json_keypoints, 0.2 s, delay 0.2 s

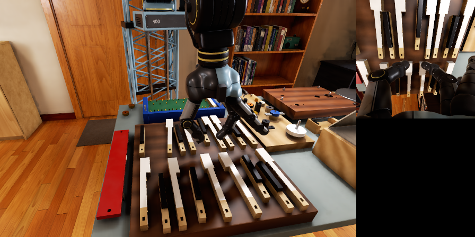R 820 -147 66, 1 8 -100, 28 96 8, 29, tips 0 -28 176, 30 125 157, 0 25 178, -30 122 159. Camera 1136 -387 337, -78 37 -51, 42 91 1
{"arm": {"points": [819.1, -157.5, 185.7, 812.9, -170.9, 64.1, 826.7, -124.0, 68.1], "thumb": [0.0, -27.7, 175.6], "index": [30.3, 124.8, 156.7], "middle": [0.0, 24.7, 177.9], "ring": [-30.3, 122.0, 159.4]}}

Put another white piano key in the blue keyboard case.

{"arm": {"points": [861.6, -183.1, 171.8, 856.8, -196.8, 50.2, 870.8, -150.0, 54.3], "thumb": [0.0, -27.2, 175.4], "index": [30.3, 124.9, 156.7], "middle": [0.0, 24.8, 177.8], "ring": [-30.3, 125.0, 156.4]}}
